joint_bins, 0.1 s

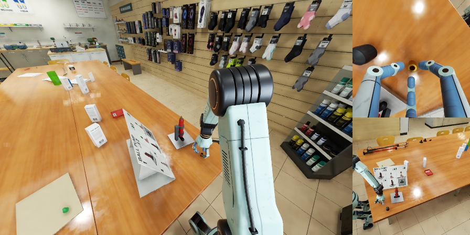R joints 41 19 118 13 35 -149, 294 -278 33, 0 0 -100, -13 99 0, 36, tips 0 -26 146, 24 13 146, -22 12 146. Torso joints 155. Base. Camera 48 152 650, 61 -53 -59, -66 -75 0

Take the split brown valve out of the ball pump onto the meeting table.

127 123 121 125 140 133 68 128 128 128 128 128 128 128 128 128 128 128 128 128
